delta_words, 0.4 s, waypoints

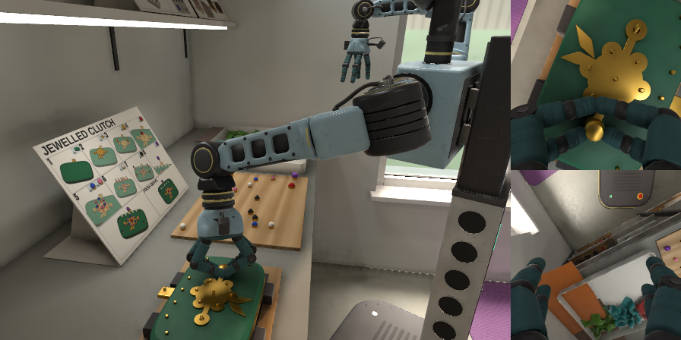R 362 149 1308, 0 100 0, -62 0 -78, 112, tips 19 -66 131, 19 66 131, -19 66 131, -19 -66 131. L -57 422 530, 7 94 -34, -98 0 -19, 0, tips 19 5 107, 19 -5 107, -19 -16 108, -19 14 108. Base. Camera 476, 0 36 93, 100 0 0

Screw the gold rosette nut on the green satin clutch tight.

R right 0 tipaway 0 L left 5 up 1 cw 13t500492494i500512489m500515490r500486489 B500500500
